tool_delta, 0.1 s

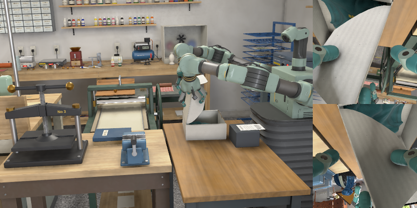R 153 419 1756, 8 81 -58, 77 -42 -48, 74, tips 0 -45 147, 39 23 146, -39 22 147. L 153 420 1568, 10 81 58, -78 42 -46, 74, tips 0 45 147, 39 -23 146, -39 -22 146. Base. Camera 622, -1 27 96, 100 3 0

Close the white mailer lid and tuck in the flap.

R503502503502497497499i498500500m500500500 L504498503497498503499t500501500i499499500m501500500 B500500500
